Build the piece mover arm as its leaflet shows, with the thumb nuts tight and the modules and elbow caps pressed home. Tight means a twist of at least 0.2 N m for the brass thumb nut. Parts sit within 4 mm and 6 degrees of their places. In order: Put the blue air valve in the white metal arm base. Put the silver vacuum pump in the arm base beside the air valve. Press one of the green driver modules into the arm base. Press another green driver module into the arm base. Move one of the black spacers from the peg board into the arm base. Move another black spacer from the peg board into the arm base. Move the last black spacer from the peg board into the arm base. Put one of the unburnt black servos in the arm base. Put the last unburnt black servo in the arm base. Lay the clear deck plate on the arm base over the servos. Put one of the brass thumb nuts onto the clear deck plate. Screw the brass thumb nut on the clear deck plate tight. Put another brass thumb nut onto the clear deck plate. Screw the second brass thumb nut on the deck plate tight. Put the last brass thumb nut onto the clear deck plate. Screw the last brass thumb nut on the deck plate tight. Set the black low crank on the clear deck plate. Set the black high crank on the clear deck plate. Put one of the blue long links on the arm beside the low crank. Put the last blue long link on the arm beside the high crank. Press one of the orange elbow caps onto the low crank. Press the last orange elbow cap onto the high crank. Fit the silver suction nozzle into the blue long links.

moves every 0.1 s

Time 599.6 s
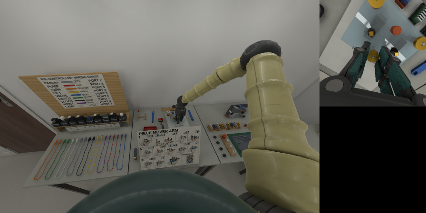C546 R543694399500600500585500553021e596538355 E495545

R499500499500510500500
R499500499500510500500
R499500499500510500500
R500500499499510500500e498499500
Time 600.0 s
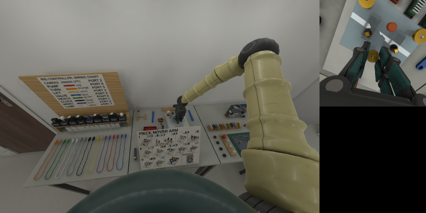C546 R543694399500600501592500540021e594537355 E495545

R500499499499511500500
R500499499500511500500e497498501
R500499499500510500500
R500500500500510500500
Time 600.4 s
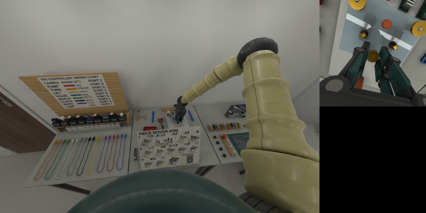C546 R543695399500600500597500526021e593536355 E495545

R500500500500511500500
R500500500500511500500
R500500500500511500500
R500500500500511500500e496499500
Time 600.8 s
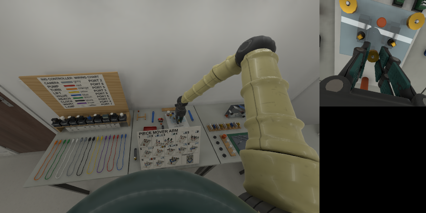C546 R543695399500600500599500510021e590535356 E495545

R500500500500510500500
R500500500500510500500
R499500500500511499500
R499500500500511499500
